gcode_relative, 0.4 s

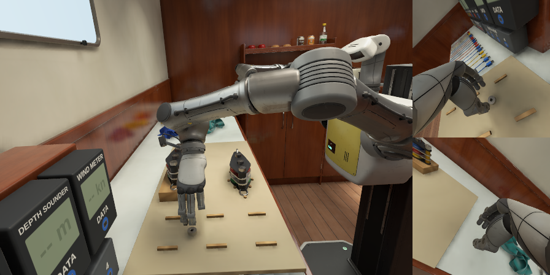R 501 -424 975, 0 0 -100, 100 0 0, 35, tips 14 25 134, 26 76 135, 7 76 135, -11 44 71. L 662 312 900, 0 0 -100, 1 -100 0, 41, tips 14 -22 134, 26 -79 135, 6 -80 135, -11 -43 71. Base. Camera 593 818 1269, 3 -95 -32, -100 -1 -6

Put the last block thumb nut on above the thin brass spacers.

T1 G91 G1 X0.0 Y0.0 Z0.0 A0.0 B0.0 C0.0 S34.8
T2 G91 G1 X0.0 Y-0.1 Z-23.0 A0.0 B0.0 C0.0 S32.3
T2 M100 (thumb) 0.9 -5.1 0.0
T2 M100 (index) 0.0 4.0 0.0
T2 M100 (middle) 0.0 4.2 0.0
